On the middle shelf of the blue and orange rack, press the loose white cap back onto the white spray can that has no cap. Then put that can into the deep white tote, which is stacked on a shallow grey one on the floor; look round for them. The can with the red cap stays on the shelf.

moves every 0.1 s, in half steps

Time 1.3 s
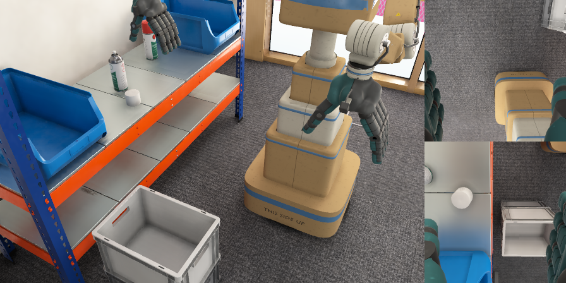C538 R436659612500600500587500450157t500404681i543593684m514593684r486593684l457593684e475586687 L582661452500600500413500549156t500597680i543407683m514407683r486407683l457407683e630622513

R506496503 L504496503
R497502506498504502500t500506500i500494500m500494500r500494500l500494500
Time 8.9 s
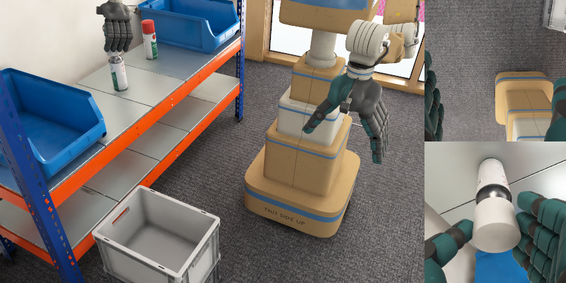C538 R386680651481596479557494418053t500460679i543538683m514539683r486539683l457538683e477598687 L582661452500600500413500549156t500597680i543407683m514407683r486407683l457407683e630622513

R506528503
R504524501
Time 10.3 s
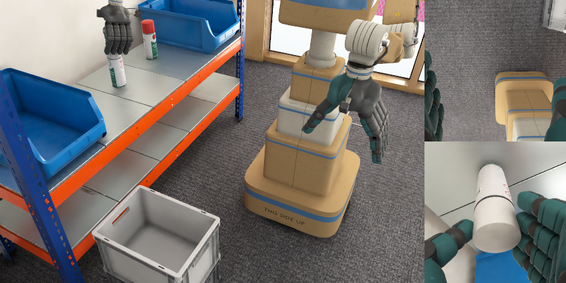C538 R386681651481596480557494418053t500460679i543539683m514539683r486539683l457538683e477598687 L582661452500600500413500549156t500597680i543407683m514407683r486407683l457407683e631622513

R506480501
hold
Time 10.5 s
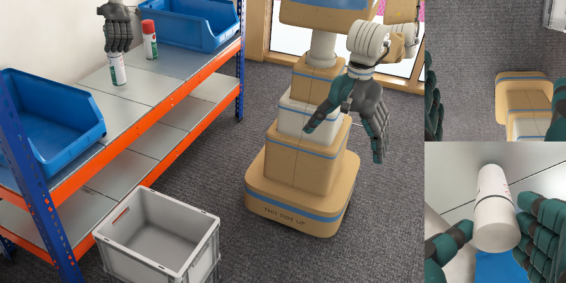C538 R386679651481596480557494418053t500460679i543539683m514539683r486539683l457538683e477597688 L583661452500600500413500549156t500597680i543407683m514407683r486407683l457407683e631622513

hold
hold
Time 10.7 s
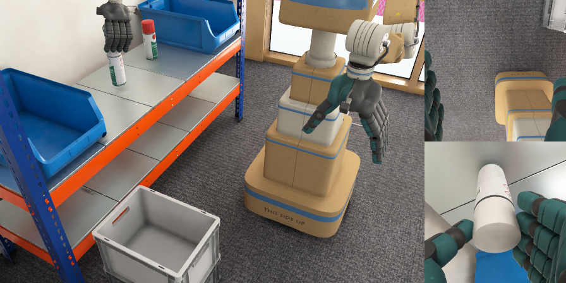C538 R386679651481596480557494418053t500460679i543539683m514539683r486539683l457538683e477597688 L582661452500600500413500549156t500597680i543407683m514407683r486407683l457407683e630622513

hold
R506490503
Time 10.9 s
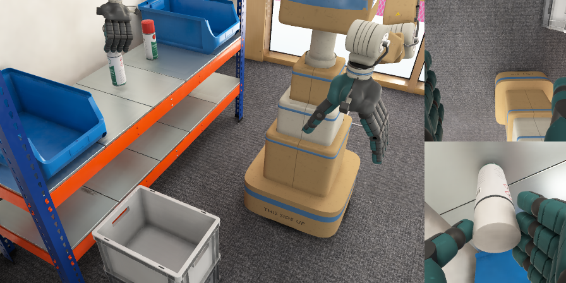C538 R386679651481596479557494418053t500460679i543539683m514539683r486539683l457538683e477597688 L582661452500600500413500549156t500597680i543407683m514407683r486407683l457407683e630622513

R508490503
hold
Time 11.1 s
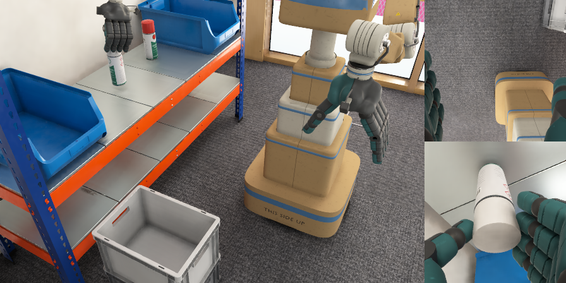C538 R386679651481596480557494418053t500460679i543539683m514539683r486539683l457538683e477597688 L582661452500600500413500549156t500597680i543407683m514407683r486407683l457407683e631622513

hold
hold
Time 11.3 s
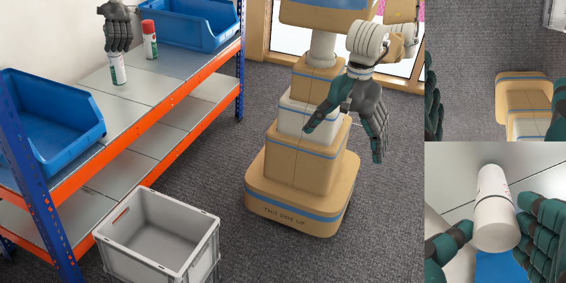C538 R386679651481596480557494418053t500460679i543539683m514539683r486539683l457538683e477597688 L582661452500600500413500549156t500597680i543407683m514407683r486407683l457407683e631622513

hold
R513490484
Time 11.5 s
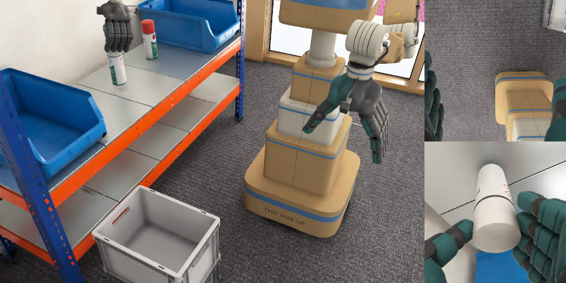C538 R386679651481596480557494418053t500460679i543539683m514539683r486539683l457538683e477597688 L582661452500600500413500549156t500597680i543407683m514407683r486407683l457407683e630622513

R521488465
R529486442500498500500
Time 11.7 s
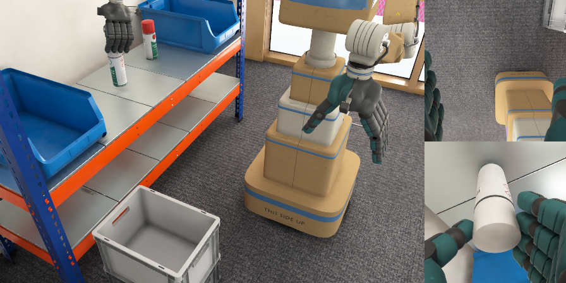C538 R388679647481596479557494418053t500460679i543539683m514539683r486539683l457538683e477596689 L582661452500600500413500549156t500597680i543407683m514407683r486407683l457407683e630622513

R534486427500496500500
R541484412
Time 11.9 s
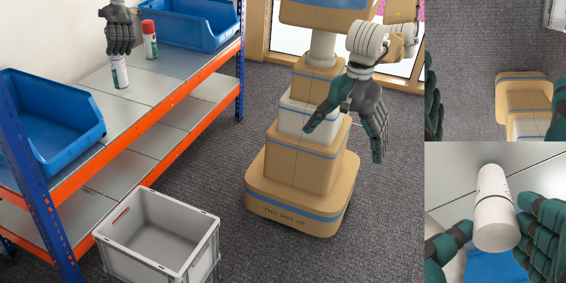C538 R391678639481596480558494419053t500460679i543539683m514539683r486539683l457538683e477596688 L582661452500600500413500549156t500597680i543407683m514407683r486407683l457407683e630622513

R544484406
R542486404498496500500
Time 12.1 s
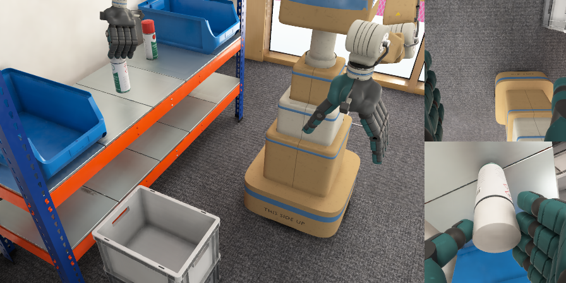C538 R394677631481596480559494419053t500460679i543539683m514539683r486539683l457538683e477598687 L582661452500600500413500549156t500597680i543407683m514407683r486407683l457407683e630622513

R542486404
R542486402498496500500
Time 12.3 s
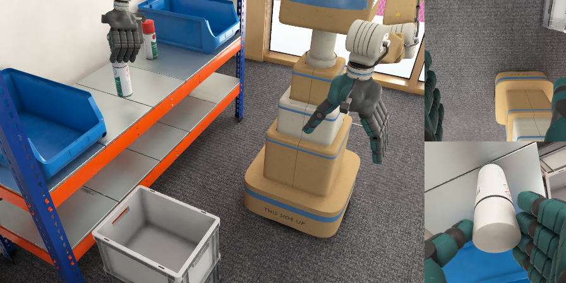C538 R399676617481596479560494420053t500460679i543539683m514539683r486539683l457538683e476601684 L582661452500600500413500549156t500597680i543407683m514407683r486407683l457407683e630622513

R544486402
R544488402498496500500
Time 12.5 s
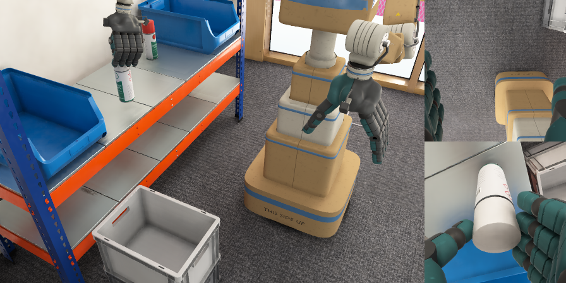C538 R404676606482596479561494421053t500460679i543539683m514539683r486539683l457538683e476606679 L582661452500600500413500549156t500597680i543407683m514407683r486407683l457407683e630622513

R542490402
R542490402498496500500
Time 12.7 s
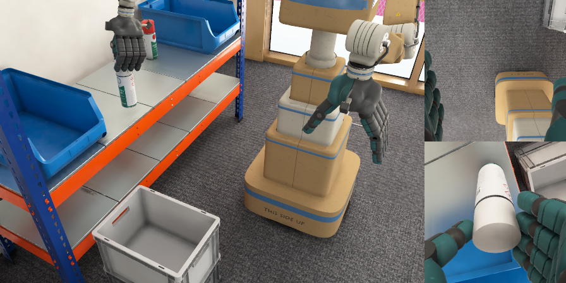C538 R408675595482596478562494421053t500460679i543539683m514539683r486539683l457538683e476612673 L582661452500600500413500549156t500597680i543407683m514407683r486407683l457407683e630622513

R542490402
R542490404500496500500
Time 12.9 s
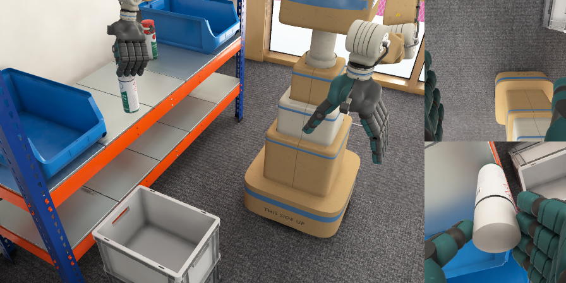C538 R412675584482596478562494422053t500460679i543539683m514539683r486539683l457538683e476618665 L582661452500600500413500549156t500597680i543407683m514407683r486407683l457407683e630622513

R542490402
R542490402500496500500
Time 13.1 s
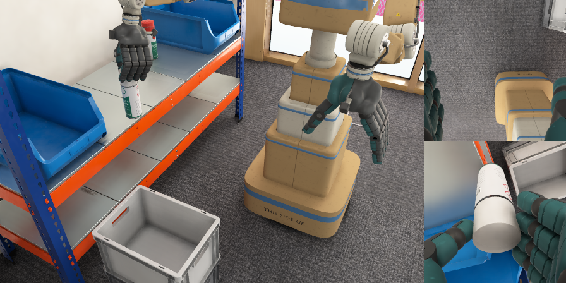C538 R417674573483596478564494423053t500460679i543539683m514539683r486539683l457538683e477623655 L582661452500600500413500549156t500597680i543407683m514407683r486407683l457407683e630623513

R542492402
R542494402498496500500
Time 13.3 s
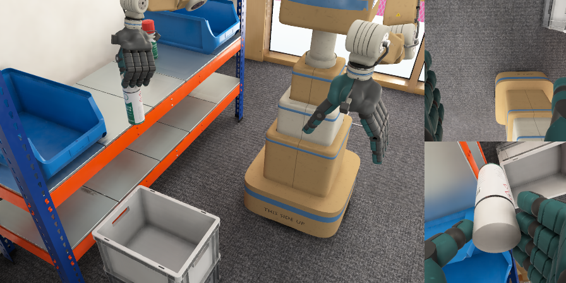C538 R421674562483596478565494424053t500460679i543539683m514539683r486539683l457538683e479627645 L582661452500600500413500549156t500597680i543407683m514407683r486407683l457407683e630623513

R542494402
R542492404498498502500
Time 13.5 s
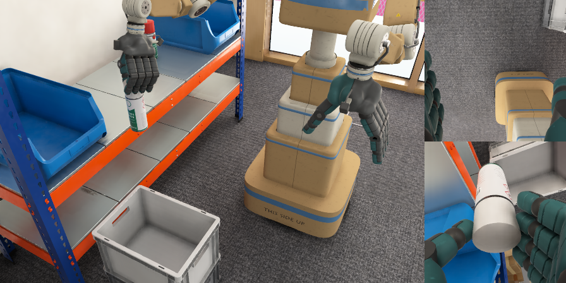C538 R425674551484596478566494425053t500460679i543539683m514539683r486539683l457538683e481630634 L582661452500600500413500549156t500597680i543407683m514407683r486407683l457407683e630623513

R542492404500496502500
R540494404
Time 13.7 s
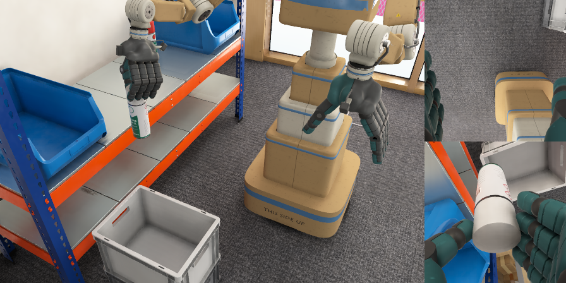C538 R430674540484596478567494426053t500460679i543539683m514539683r486539683l457538683e484631624 L582661452500600500413500549156t500597680i543407683m514407683r486407683l457407683e630623513

R542494402498496500500
R542494402498496502500
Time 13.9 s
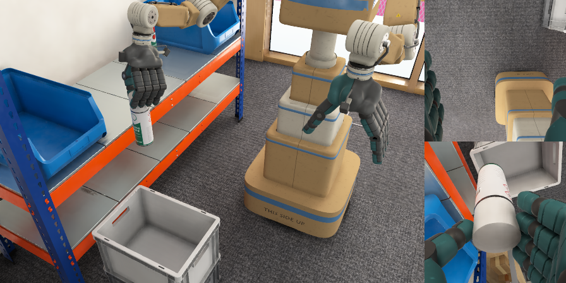C538 R434675529484596477567494426053t500460679i543539683m514539683r486539683l457538683e488630613 L582661452500600500413500549156t500597680i543407683m514407683r486407683l457407683e630623513

R542492404498496502500
R542492404
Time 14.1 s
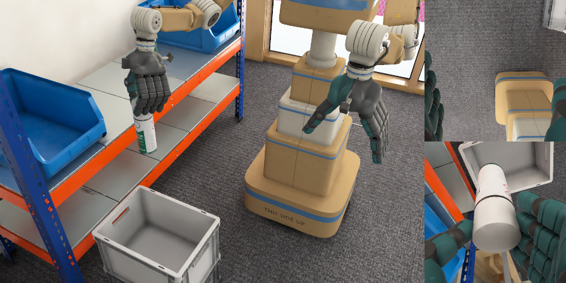C538 R438675518484596477569494427053t500460679i543539683m514539683r486539683l457538683e492628604 L582661452500600500413500549156t500597680i543407683m514407683r486407683l457407683e630623513

R540492404498498502500
R539494410498496502500
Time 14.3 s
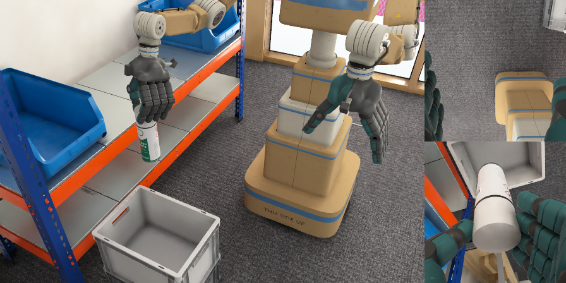C538 R441675510485596477569494428053t500460679i543539683m514539683r486539683l457538683e495623594 L582661452500600500413500549156t500597680i543407683m514407683r486407683l457407683e630623514

R534492423
R526492446
